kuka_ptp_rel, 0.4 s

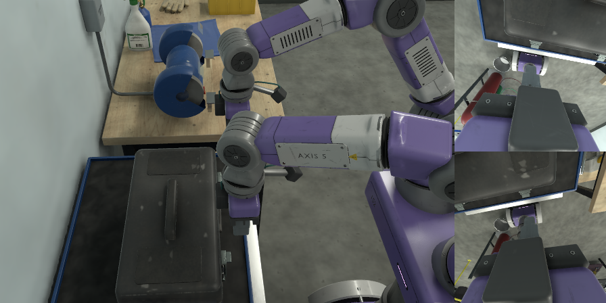R joints -21 30 -18 83 -12 71 9, 502 -170 1235, 0 0 -100, 0 -100 0, 0. L joints -23 37 -6 78 -17 73 24, 508 71 1228, -1 0 -100, 0 -100 0, 0. Torso joints 380. Camera 562 526 1882, -4 -71 -70, -100 5 1

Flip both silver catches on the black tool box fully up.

R: PTP_REL {A1 1.05, A2 3.96, A3 0.41, A4 -1.82, A5 0.72, A6 -2.17, A7 0.05}
L: PTP_REL {A1 0.44, A2 3.08, A3 0.00, A4 -1.80, A5 0.10, A6 -1.34, A7 0.06}
L: GRIP(0.2)
